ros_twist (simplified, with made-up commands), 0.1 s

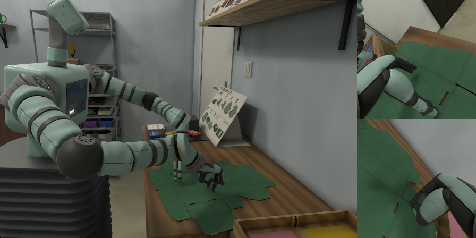R 607 -195 850, 15 3 -99, 96 21 16, 0, tips 18 37 68, 14 40 104, 5 37 63. L 488 -50 831, 0 3 -100, -2 100 3, 81, tips 13 10 103, 18 -88 105, 3 -90 105. Camera 490 -896 1276, 0 96 -27, 100 1 2

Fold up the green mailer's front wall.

right_twist: {linear: {x: 0.131, y: 0.004, z: -0.003}, angular: {x: 0.03, y: -0.18, z: -0.15}}
right_gripper: {position: 0.000}
right_thumb: {thumb_x: 0.000, thumb_y: 0.000, thumb_z: 0.000}
right_index: {index_x: 0.000, index_y: 0.000, index_z: 0.000}
right_middle: {middle_x: 0.000, middle_y: 0.000, middle_z: 0.000}
left_twist: {linear: {x: 0.000, y: 0.000, z: 0.000}, angular: {x: 0.00, y: 0.00, z: 0.00}}
left_gripper: {position: 0.081}
left_thumb: {thumb_x: 0.000, thumb_y: 0.000, thumb_z: 0.000}
left_index: {index_x: 0.000, index_y: 0.000, index_z: 0.000}
left_middle: {middle_x: 0.000, middle_y: 0.000, middle_z: 0.000}
